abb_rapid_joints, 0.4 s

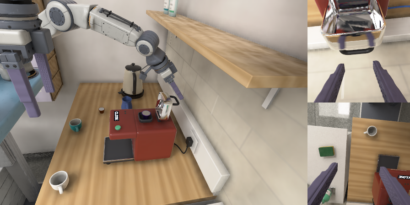R joints 17 -8 111 0 78 -17, 548 -266 464, 0 0 -100, 0 100 0, 80. L joints -23 52 54 -21 40 35, 953 -39 334, 60 0 -80, 0 100 0, 54. Torso joints 905. Camera 701 -587 666, 22 80 -55, 98 -20 10
T_ROB_R: MoveAbsJ [16.8,-8.3,110.7,0.0,77.6,-16.8], vmax, fine, tool0;
T_ROB_R: g_MoveTo 80.0;
T_ROB_L: MoveAbsJ [-23.0,52.4,54.2,-21.3,40.5,35.1], vmax, fine, tool0;
T_ROB_L: g_MoveTo 53.6;
Set_torso [905.0];

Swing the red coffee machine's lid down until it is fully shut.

T_ROB_L: MoveAbsJ [-22.8,54.1,52.4,-21.4,39.9,35.0], vmax, fine, tool0;
